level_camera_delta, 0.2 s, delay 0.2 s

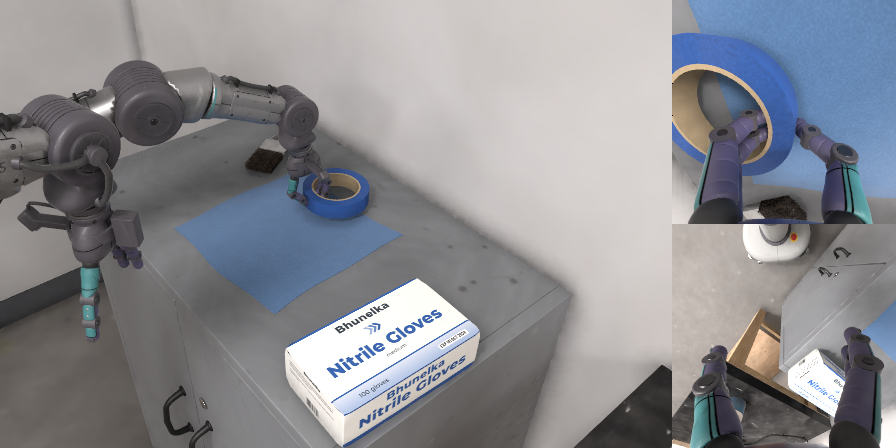R -213 444 450, 0 100 0, 10 0 99, 83, tips 0 -50 96, 8 49 97, -8 49 97. L -35 631 865, 15 99 8, -86 17 -48, 12, tips 0 11 96, 8 -13 97, -8 -11 97. Camera 662, 1 62 78, 100 -1 0

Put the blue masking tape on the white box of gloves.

R500500500 L504444486501505499488t500478487i500520491m500519490
